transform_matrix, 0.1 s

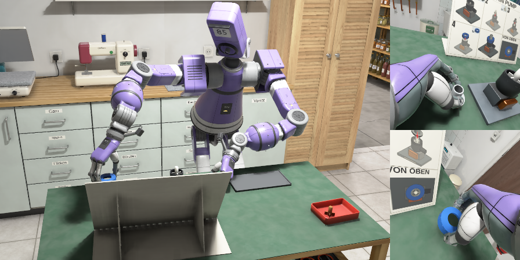R 601 -587 958, 0 0 -100, 62 -78 0, 52, tips 16 13 124, 24 81 125, 6 79 125, -10 43 56. L 519 -205 850, 3 -76 -65, -100 -5 0, 21, tips 15 -28 124, 24 -63 126, 7 -64 126, -10 -41 66. Base. Camera 1861 -552 1650, -90 20 -38, 20 98 2
right matrix: 0.783 0.621 0.005 0.601 0.621 -0.783 -0.001 -0.587 0.003 0.004 -1.000 0.958; gripper: 0.052; thumb: 0.016 0.013 0.124; index: 0.024 0.081 0.125; middle: 0.006 0.079 0.125; ring: -0.010 0.043 0.056
left matrix: 0.036 -0.999 0.035 0.519 -0.649 -0.050 -0.759 -0.205 0.760 0.005 -0.650 0.850; gripper: 0.021; thumb: 0.015 -0.028 0.124; index: 0.024 -0.063 0.126; middle: 0.007 -0.064 0.126; ring: -0.010 -0.041 0.066
base: 0.000 0.000 0.000

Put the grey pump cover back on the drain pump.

right matrix: 0.783 0.621 0.005 0.601 0.621 -0.783 -0.001 -0.587 0.003 0.003 -1.000 0.958; gripper: 0.037; thumb: 0.017 0.026 0.123; index: 0.023 0.075 0.125; middle: 0.007 0.073 0.123
left matrix: 0.036 -0.999 0.035 0.519 -0.650 -0.051 -0.758 -0.205 0.759 0.005 -0.651 0.849; gripper: 0.005; thumb: 0.015 -0.030 0.124; index: 0.024 -0.061 0.125; middle: 0.006 -0.061 0.126; ring: -0.010 -0.040 0.065
